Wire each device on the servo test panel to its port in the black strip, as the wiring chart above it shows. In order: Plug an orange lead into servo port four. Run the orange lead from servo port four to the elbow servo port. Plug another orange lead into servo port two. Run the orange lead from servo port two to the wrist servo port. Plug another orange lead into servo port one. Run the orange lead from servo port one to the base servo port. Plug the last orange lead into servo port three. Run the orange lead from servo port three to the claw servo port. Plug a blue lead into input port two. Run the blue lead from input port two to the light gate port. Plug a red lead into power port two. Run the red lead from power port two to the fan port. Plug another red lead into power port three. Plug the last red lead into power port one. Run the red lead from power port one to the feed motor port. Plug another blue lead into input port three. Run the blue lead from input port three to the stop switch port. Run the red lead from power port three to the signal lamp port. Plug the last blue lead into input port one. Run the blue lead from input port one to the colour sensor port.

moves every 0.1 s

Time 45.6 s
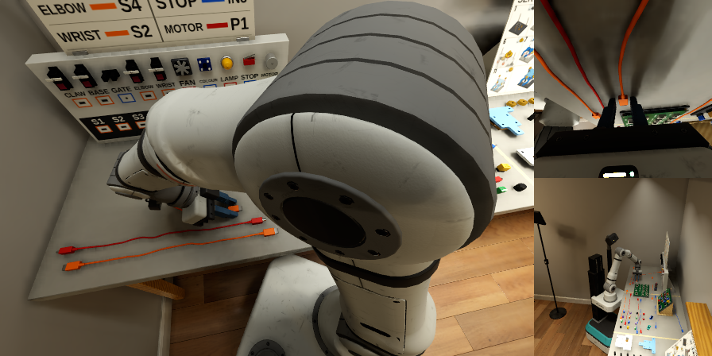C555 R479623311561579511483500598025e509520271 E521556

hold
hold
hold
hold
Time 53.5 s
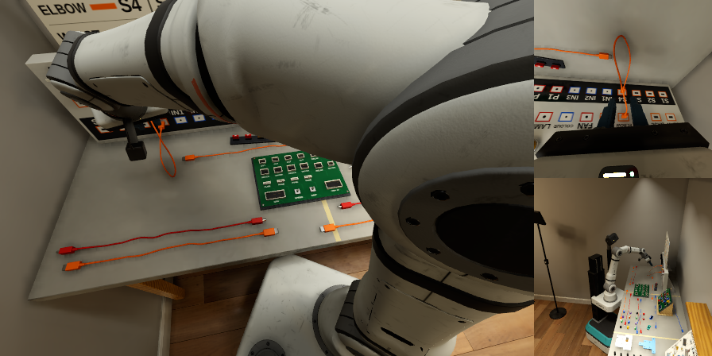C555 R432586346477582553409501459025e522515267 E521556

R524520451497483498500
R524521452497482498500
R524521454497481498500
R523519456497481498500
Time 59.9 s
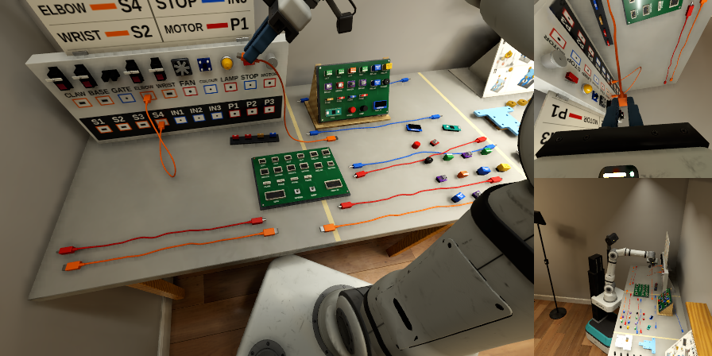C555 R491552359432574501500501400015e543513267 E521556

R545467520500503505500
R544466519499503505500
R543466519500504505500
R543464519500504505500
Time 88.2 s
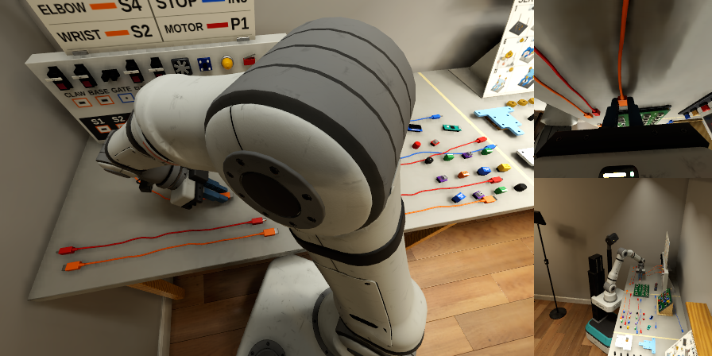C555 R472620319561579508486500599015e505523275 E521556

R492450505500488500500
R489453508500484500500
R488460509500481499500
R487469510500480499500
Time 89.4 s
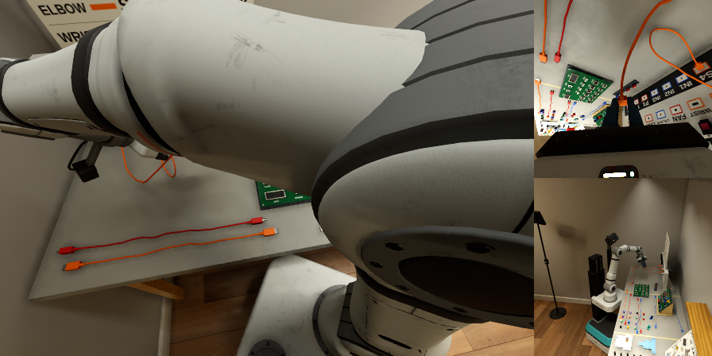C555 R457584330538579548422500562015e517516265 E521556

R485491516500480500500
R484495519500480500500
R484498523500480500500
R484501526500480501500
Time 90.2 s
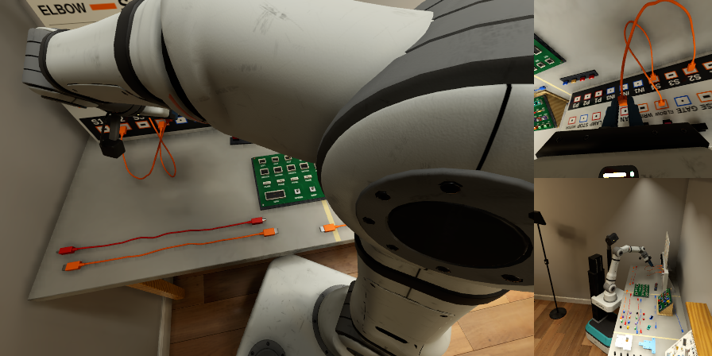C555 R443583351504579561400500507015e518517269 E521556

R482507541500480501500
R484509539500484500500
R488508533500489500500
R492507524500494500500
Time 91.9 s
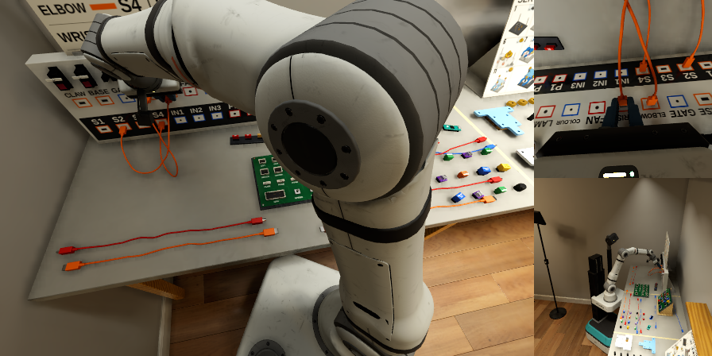C555 R434588373489580559402500481015e511522280 E521556

R499499506500500500500
R499499507
R498499508
R498499509
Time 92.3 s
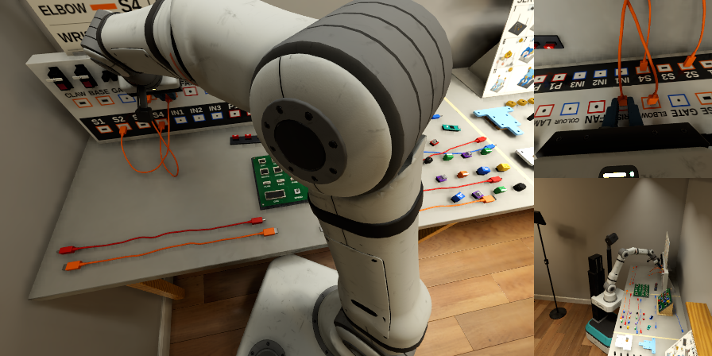C555 R434588374489581558402500481015e510522282 E521556

R498499511
R497499512
R500500501500500500500
R500500501501500500500
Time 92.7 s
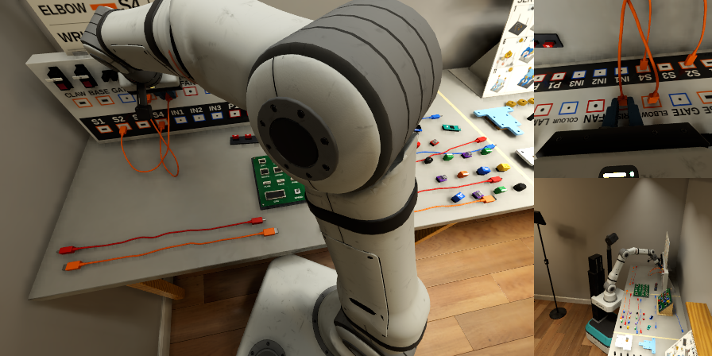C555 R434588375490581558402501481015e510523283 E521556

hold
hold
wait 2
R500500501501500501510
R499499501
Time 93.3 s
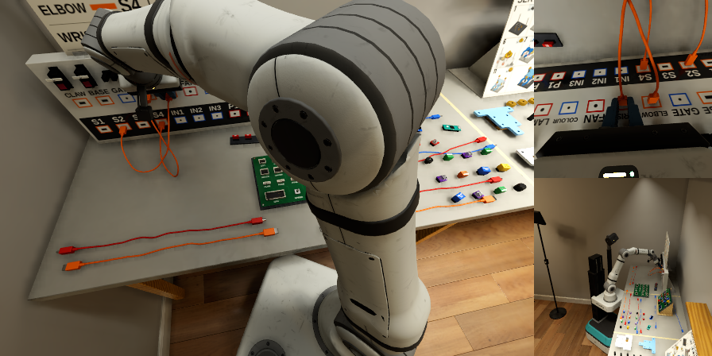C555 R434588375490581558402501481015e510523282 E521556

hold
R500500500
hold
hold
R500498499
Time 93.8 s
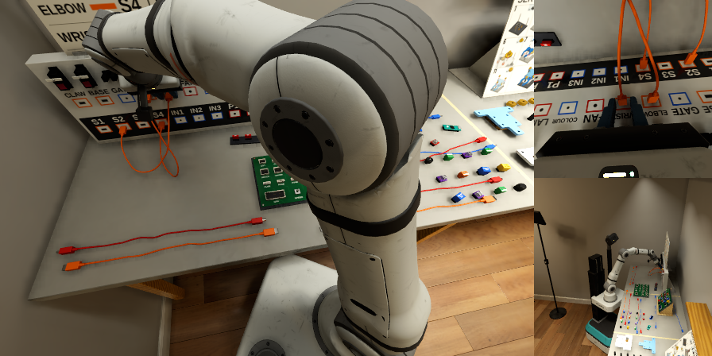C555 R434588375489580559402500481025e510523282 E521556

R501490492500499500500
R503482482500498500500
R504483465500495500500
R503492452500490500500
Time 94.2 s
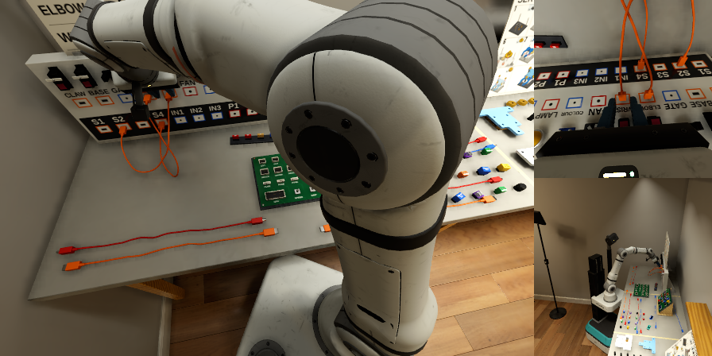C555 R435583368487580559402500478025e514520277 E521556

R502503445500486500500
R501511444499485500500
R500518445499484499500
R500520446499484499500
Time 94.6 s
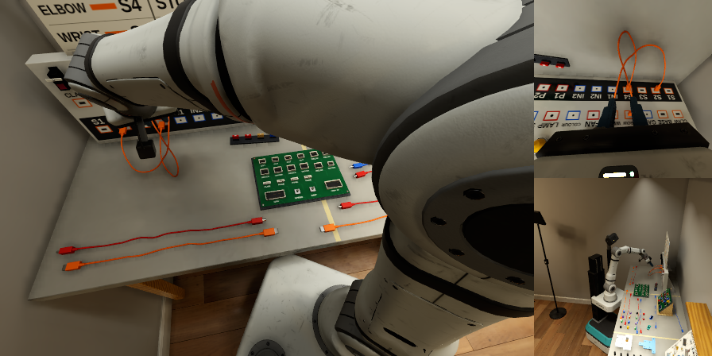C555 R435587346475580555409500458025e525514265 E521556

R501521446499484500500
R500522446499483500500
R499523446499482500500
R498523447498482499500
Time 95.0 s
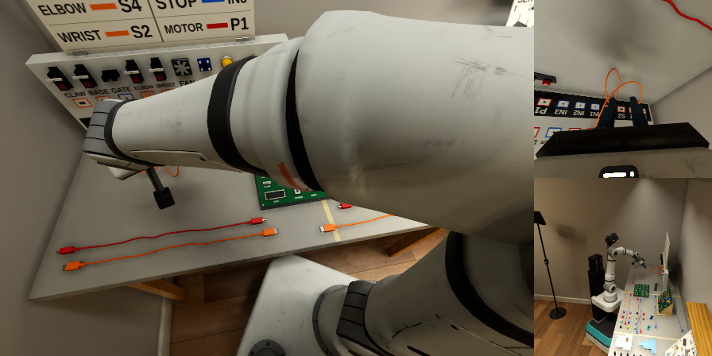C555 R436595324463580547422501438025e534512258 E521556

R497522447498482499500
R495519447499481500500
R493515449499480500500
R490511453499480500500
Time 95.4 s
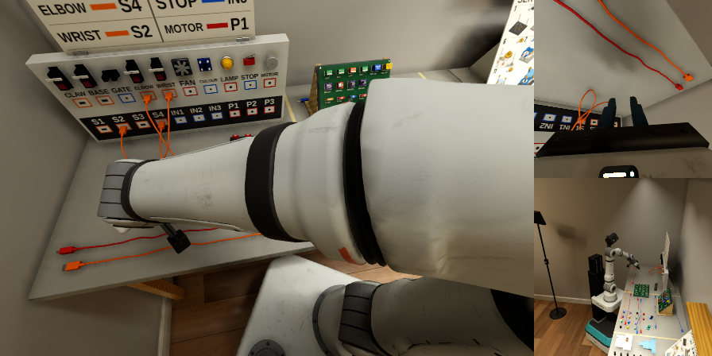C555 R435603305454581537438500422025e539512255 E521556

R486505459499480500500
R483497465499479500500
R478487474499479500500
R472479482499480500500
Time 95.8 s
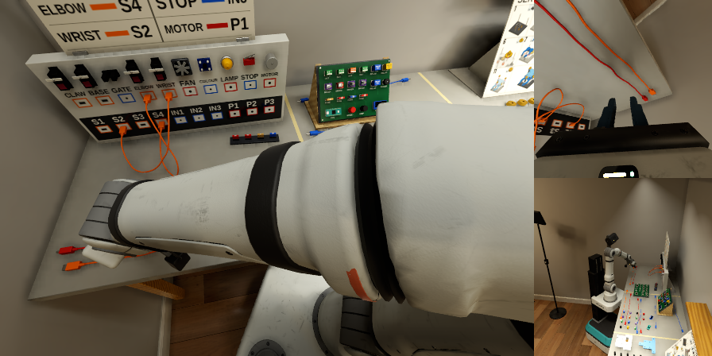C555 R428603288445581520466500406025e539512254 E521556

R468475488499480500500
R466476491499480501500
R465483491500480502500
R464494490500480502500
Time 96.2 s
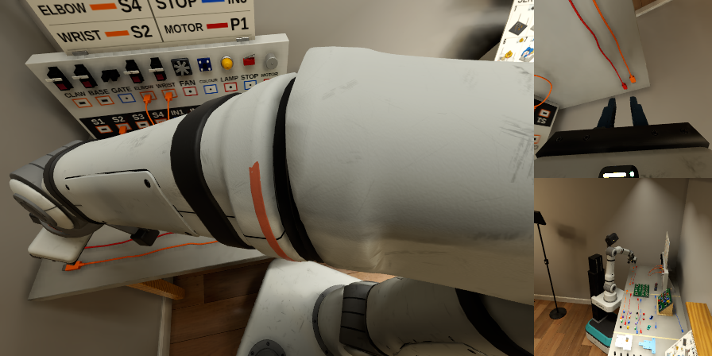C555 R416594284442581505489499401025e532512256 E521556

R464512488501481503500
R467526488500483504500
R478531491500488503500
R489526496500494502500
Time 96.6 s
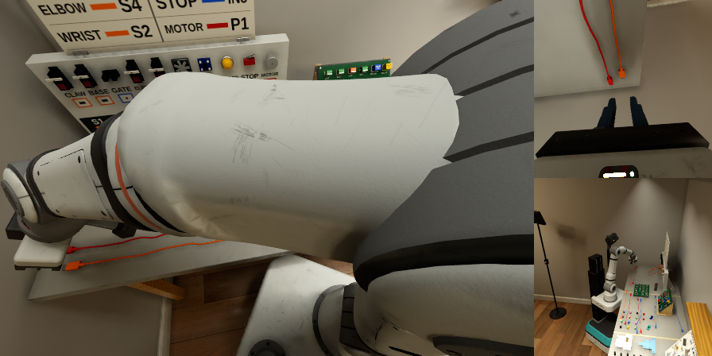C555 R402602279439579489516499401025e518516261 E521556

R498516499
hold
hold
R500499500
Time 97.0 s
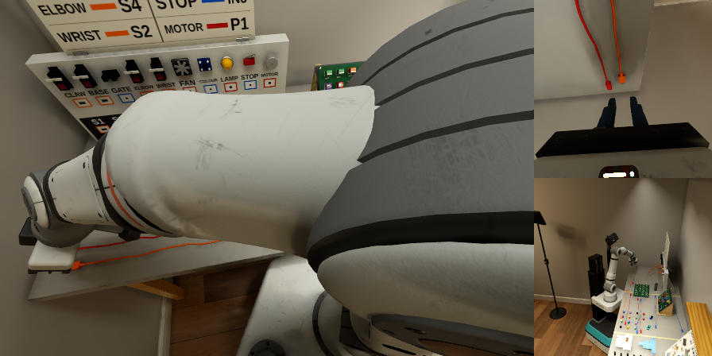C555 R401606279438578489517499402025e516516261 E521556

hold
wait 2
R494510499500499500500
R487521498501499499500
R485529498501498499500
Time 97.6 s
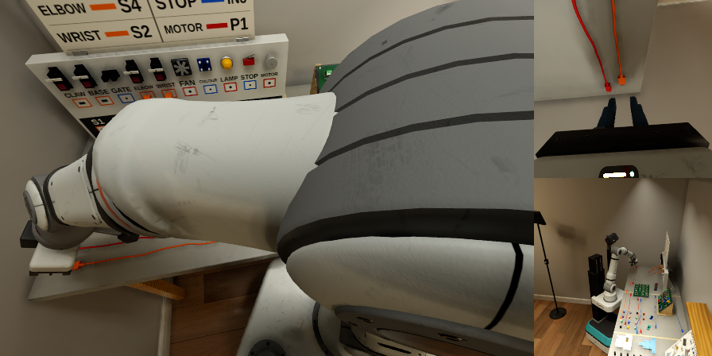C555 R398610278439578488518500402025e512518262 E521556

R488528498
R493527499
R496525499
R499519499
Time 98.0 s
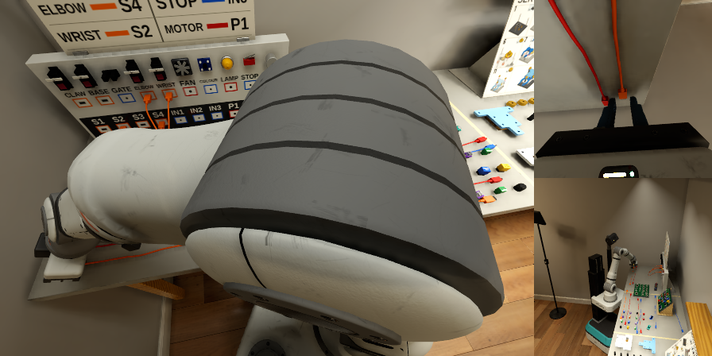C555 R395620278439579488520500402025e504521264 E521556

R500511500
R500505500
hold
hold
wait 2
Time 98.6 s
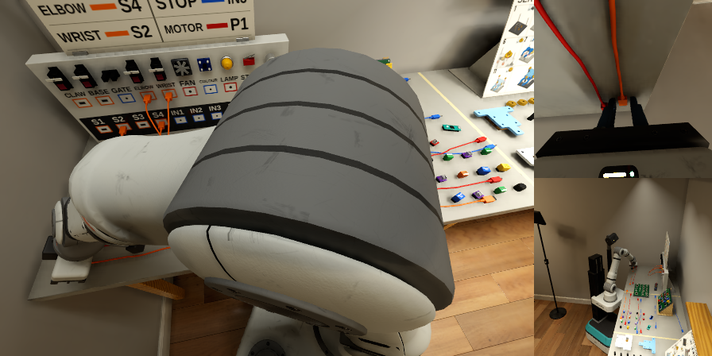C555 R395623277439578488519500402025e502522265 E521556

R500502500500500499475
hold
hold
hold
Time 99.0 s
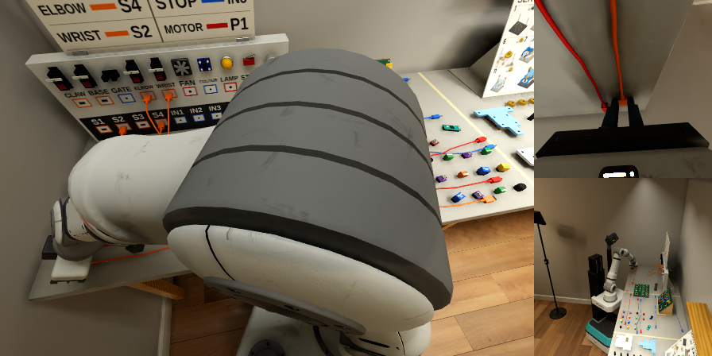C555 R395623278439579488519500402015e502522265 E521556

hold
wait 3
R502490500
R506476501
R513460504
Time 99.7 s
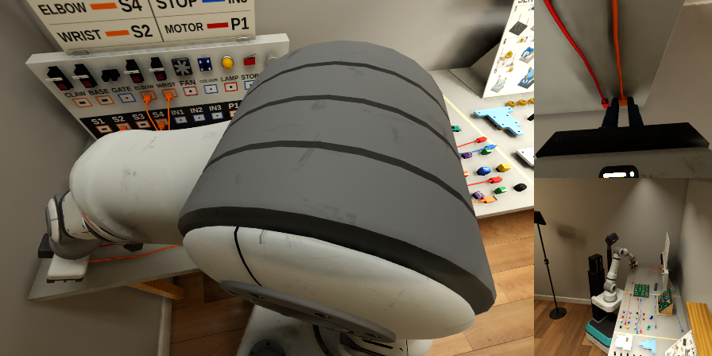C555 R396619278440579488520500402015e505520264 E521556

R520452506501501500500
R525449508
R528450508
R529452509500501500500
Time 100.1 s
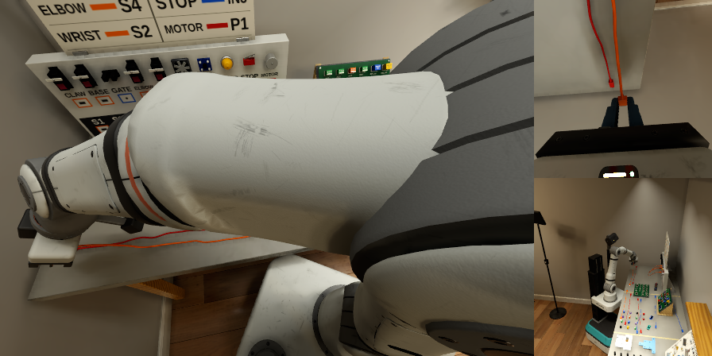C555 R405599280439579489519501402015e521515260 E521556

R531453509
R533454508500501500500
R534455508500502500500
R536456508500502500500
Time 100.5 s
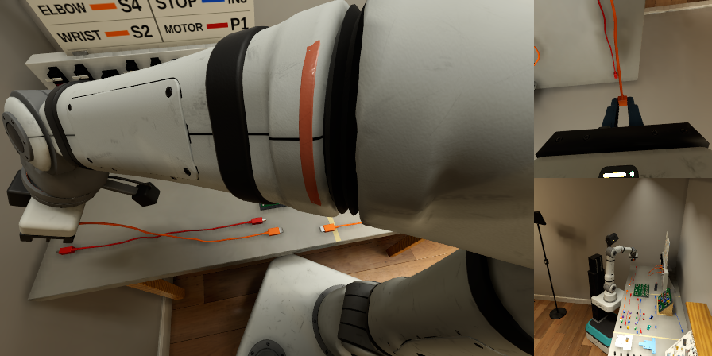C555 R417583283439578490517501402015e538512255 E521556

R537457508500502501500
R539459508500502501500
R540460507500502501500
R541461507499503501500
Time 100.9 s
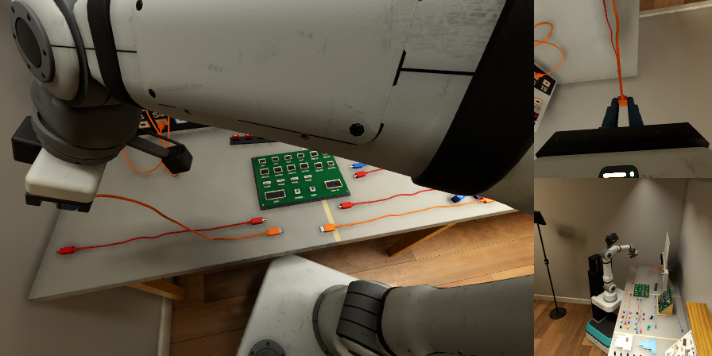C555 R434563287437577492514501401015e553512248 E521556

R542462507499503502500
R542463507499503502500
R543463506500503502500
R542462506500503501500
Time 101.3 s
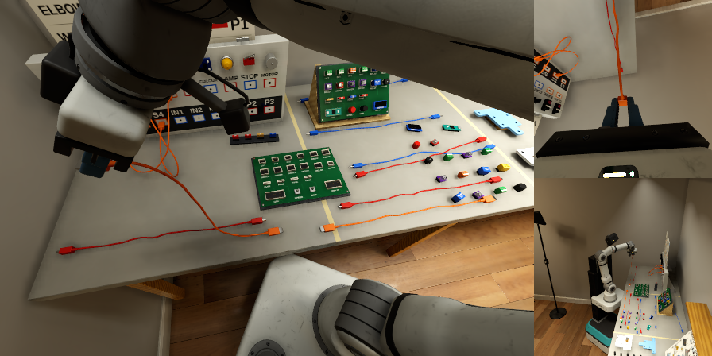C555 R449550290435576493510500400015e564514238 E521556

R542461506500503501500
R541461507499503501500
R539461506499502502500
R534464505500502502500
